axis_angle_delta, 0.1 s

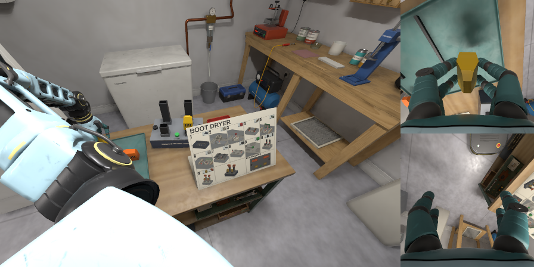R 382 -259 383, 0 0 -100, 0 100 0, 112, tips 19 -66 131, 19 66 131, -19 66 131, -19 -66 131. L 121 694 140, -1 1 -100, 77 64 0, 30, tips 19 23 130, 19 -23 130, -19 -23 131, -19 23 130. Base. Head 42 48. Camera 110 54 674, 50 45 -74, 67 -74 0

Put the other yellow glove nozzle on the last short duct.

right position: 0.0 0.0 0.0; rotation: 0.82 -0.57 0.03 0.1
left position: 5.4 -3.1 2.8; rotation: -0.47 -0.28 0.83 0.9; gripper: 1.5; thumb: 0.0 -0.9 -0.2; index: 0.0 1.5 -0.5; middle: 0.0 1.5 -0.5; ring: 0.0 -1.5 -0.5
base: 0.0 0.0 0.0
